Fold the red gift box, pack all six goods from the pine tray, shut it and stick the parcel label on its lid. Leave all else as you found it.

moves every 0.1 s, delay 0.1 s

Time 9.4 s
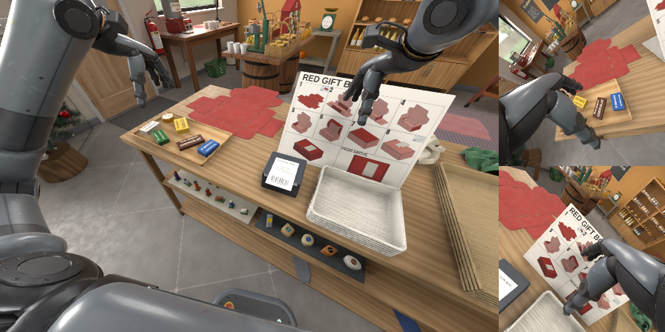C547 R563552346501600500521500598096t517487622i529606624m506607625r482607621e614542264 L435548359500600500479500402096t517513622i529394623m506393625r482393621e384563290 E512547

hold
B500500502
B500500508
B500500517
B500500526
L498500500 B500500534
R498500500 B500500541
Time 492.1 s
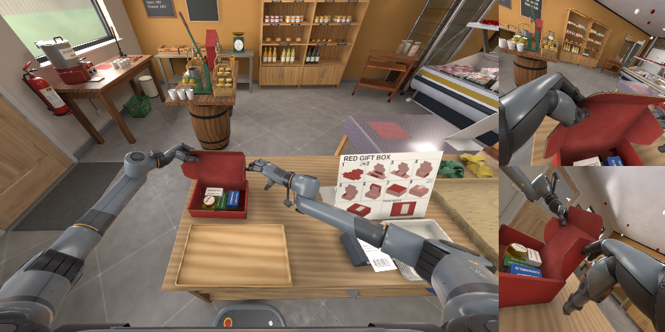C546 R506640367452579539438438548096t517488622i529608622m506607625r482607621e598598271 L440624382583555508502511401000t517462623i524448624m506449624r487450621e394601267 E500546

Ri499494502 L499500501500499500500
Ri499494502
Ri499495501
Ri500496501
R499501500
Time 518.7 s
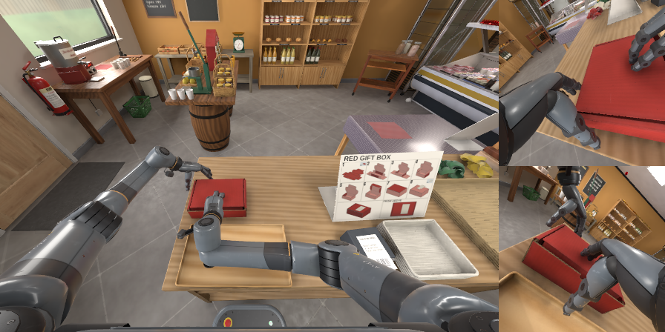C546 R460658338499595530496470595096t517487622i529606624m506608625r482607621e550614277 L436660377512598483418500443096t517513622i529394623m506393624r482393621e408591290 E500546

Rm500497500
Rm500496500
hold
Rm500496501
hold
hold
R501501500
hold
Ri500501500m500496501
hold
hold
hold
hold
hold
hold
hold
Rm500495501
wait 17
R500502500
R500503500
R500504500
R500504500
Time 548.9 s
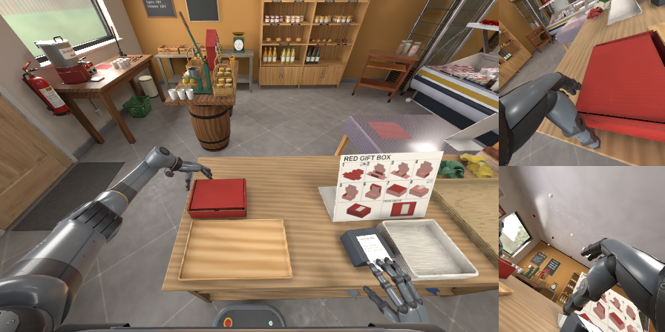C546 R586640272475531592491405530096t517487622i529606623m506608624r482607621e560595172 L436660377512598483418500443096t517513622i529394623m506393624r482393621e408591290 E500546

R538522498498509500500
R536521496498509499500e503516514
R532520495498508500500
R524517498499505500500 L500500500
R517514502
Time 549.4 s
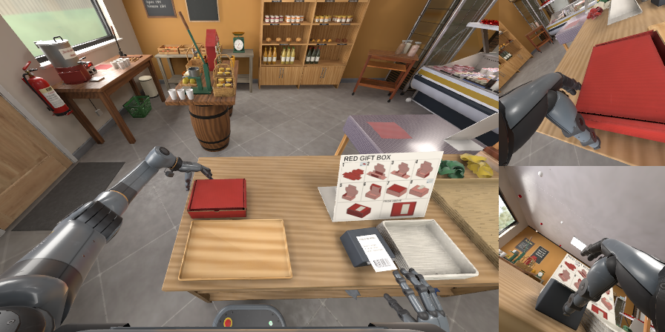C546 R604651270489534593496406534096t517487622i529606623m506608624r482607621e563602178 L436660377512598483418500443096t517513622i529394623m506393624r482393621e408591290 E500546

R508508502
R502502501
hold
hold
hold
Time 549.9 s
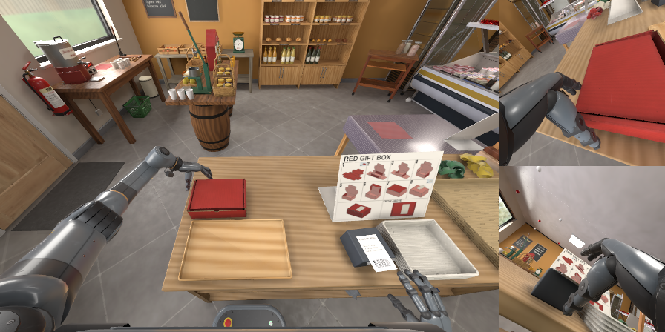C546 R609654270490534594496406534096t517487622i529606623m506608624r482607621e566604181 L436660377512598483418500443096t517513622i529394623m506393624r482393621e408591290 E500546

hold
hold
hold
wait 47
Rr500499500
Rr502482501
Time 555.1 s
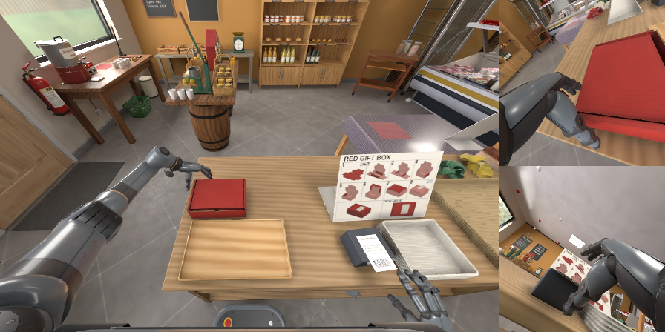C546 R609654270490534593496406534096t517487622i529606623m506608624r482607621e566604181 L436660377512598483418500443096t517513622i529394623m506393624r482393621e408591290 E500546

Rr504453491
Rr505438462
Rr503455447
hold
hold
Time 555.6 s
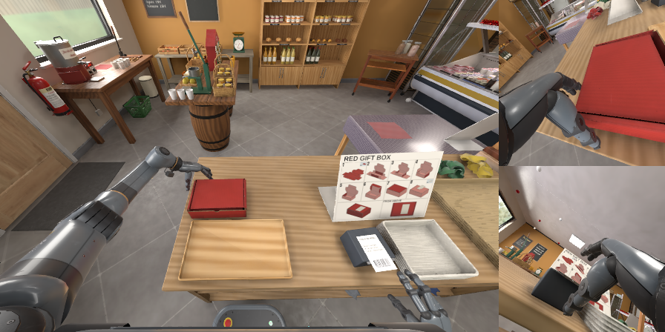C546 R609654270490534593496406534096t517487622i529606623m506608624r487540578e566604181 L436660377512598483418500443096t517513622i529394623m506393624r482393621e408591290 E500546

Rr500500495
Rr500500498
hold
Rr500500499
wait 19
R500501503t500505501i499491501m500494500
R500502506t500510502i499485502m500488501
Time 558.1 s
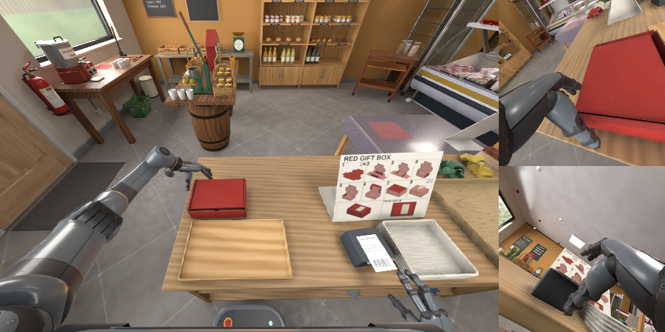C546 R609654271490534593496406534096t517487622i529606623m506607624r487540567e566604181 L436660377512598483418500443096t517513622i529394623m506393624r482393621e408591290 E500546

R500503508t500513502i499486501m500487501
R500503509t500512501i499488500m500487500
R500503511i499490500m500489500
R500503511i499490500m500488500
R500503510t500503498i499489500m500488500
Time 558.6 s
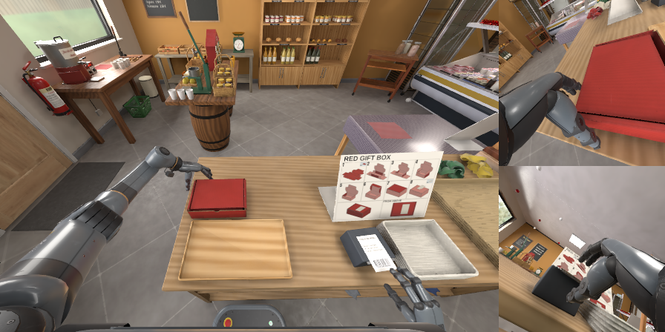C546 R609656276490534593496406534066t517503625i527584625m506588625r487540567e567606184 L436660377512598483418500443096t517513622i529394623m506393624r482393621e408591290 E500546

R500502510t500508500i499489500m500488500
R500502510t500511500i500495500m500490500
R499501510t500511500i500496500m500495500
R499501510t500510500m500497500
R499501509t500499500i500497500m500498500
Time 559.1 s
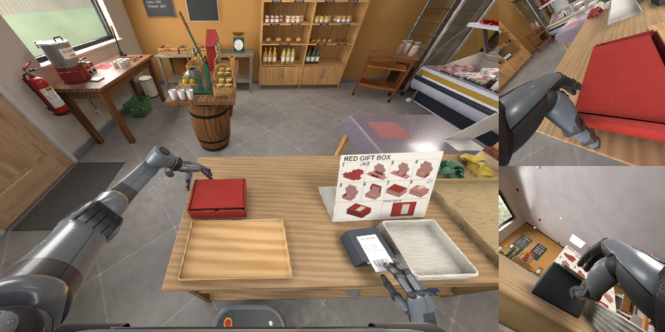C546 R608657281490534593496406534042t517515624i526573625m506573625r487540567e568609186 L436660377512598483418500443096t517513622i529394623m506393624r482393621e408591290 E500546

R499501507t500504499i500496499m500496499r500500499
R499500505t500504500i500500499m500499500r500501500
Rt500505499i500499499m500499499r500500499
Rt500509499i500497500m500497499r500500498
R500500500t500501500i500501501m500501500r500500501
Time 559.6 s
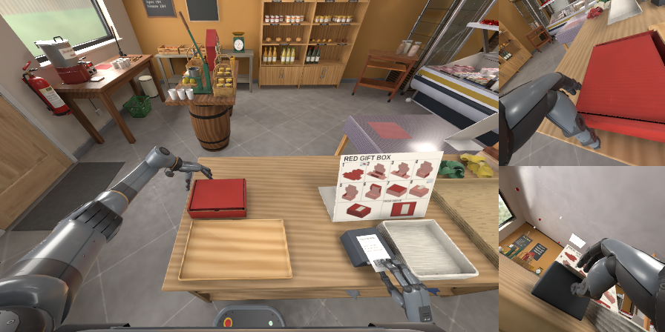C546 R608657284490534593496406534033t517521623i526570624m506570624r487540566e568610188 L436660377512598483418500443096t517513622i529394623m506393624r482393621e408591290 E500546

Rt500500501r500500501
hold
Rt500499500
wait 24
R500499501t500502500i500496499m500498500
R500498501t500505500i499494499m500496500
Rm500496500
R500499500t500504500i500496500m500496500
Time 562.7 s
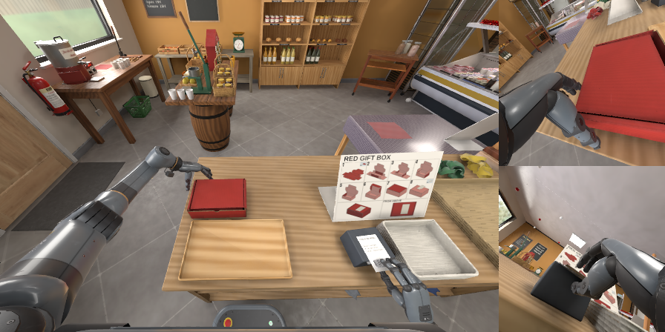C546 R608657284490534593496406534027t517525623i525567624m506569624r487540567e568610188 L436660377512598483418500443096t517513622i529394623m506393624r482393621e408591290 E500546

Rt500504500i500497500m500496500
Ri500497500m500496500
Rt500504500i500497500m500495500
Rt500504500i500497500m500495500
Rt500504500i500497500m500495500
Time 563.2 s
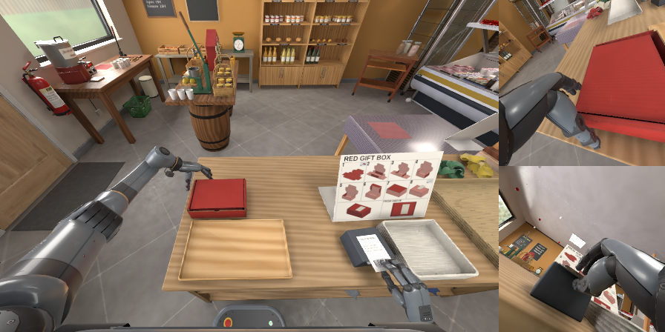C546 R608657284490534593496406534017t517529624i525563624m506563624r487540567e568610188 L436660377512598483418500443096t517513622i529394623m506393624r482393621e408591290 E500546

Rt500504500i500496500m500495500
Rt500504500m500495500
Rt500504500i500496500m500495500
Rt500504500i500496500m500495500
Rt500504500i500496500m500499500
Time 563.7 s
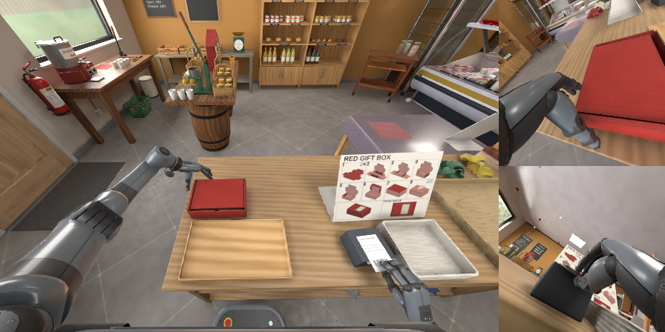C546 R608657284490534593496406534005t517535624i524558624m506556625r487540567e568610188 L436660377512598483418500443096t517513622i529394623m506393624r482393621e408591290 E500546

Rt500504500i500496500m500501500
Rt500505500i500496500
Rt500504498i500499499m500496498
Rt501509496i500496498m500493497r500500498
Rt502514494i499493496m500491496r500500497
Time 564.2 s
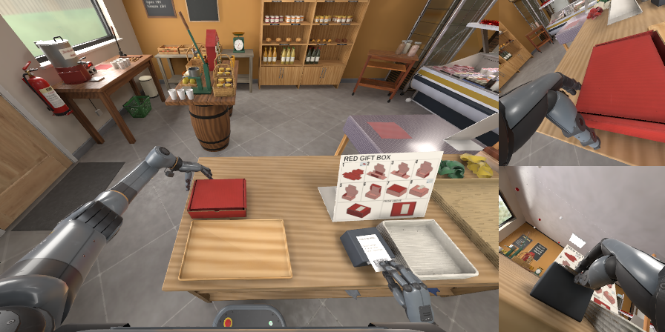C546 R608657284490534593496406534000t517539624i524555625m506555625r487540567e568610188 L436660377512598483418500443096t517513622i529394623m506393624r482393621e408591290 E500546

Ri499492497
Rr500500497
Rr500500497
hold
Rr500500497
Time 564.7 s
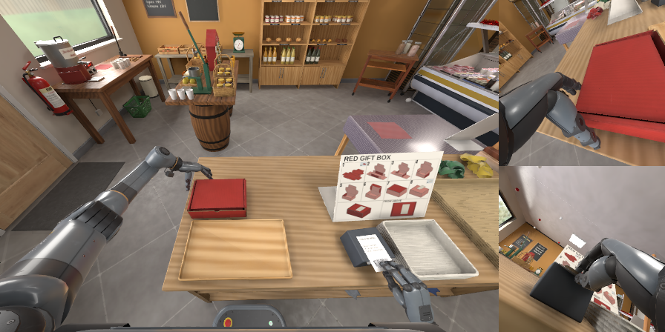C546 R608657285490534594496406534000t517540623i524554624m506554624r487540562e568610188 L436660377512598483418500443096t517513622i529394623m506393624r482393621e408591290 E500546

hold
hold
Rr500501498
hold
hold
Rr500501498
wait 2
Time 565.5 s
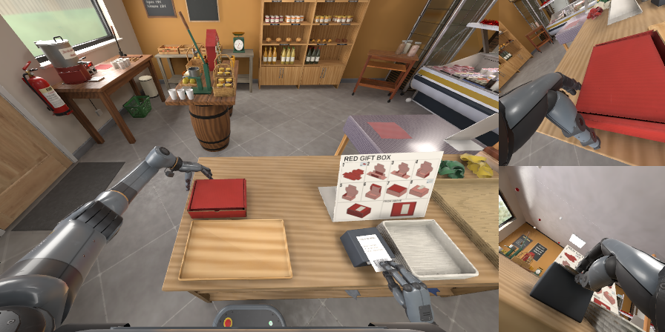C546 R608657285490534594496406534000t517540623i524554624m506554624r487542556e568610188 L436660377512598483418500443096t517513622i529394623m506393624r482393621e408591290 E500546

hold
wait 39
R500500498
R500499496
R500498494
R501497493
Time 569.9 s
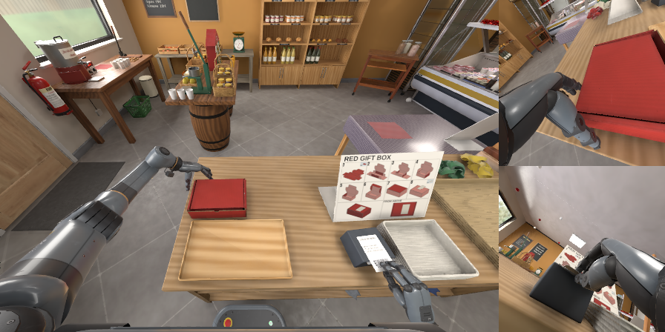C546 R608656284490534594496406534000t517541623i524554624m506554624r486542556e568609187 L436661376512598483418500443096t517513622i529394623m506393624r482393621e408591290 E500546

R500499499500500500500
hold
hold
Rt502511496i499492496r500501500
R500501500
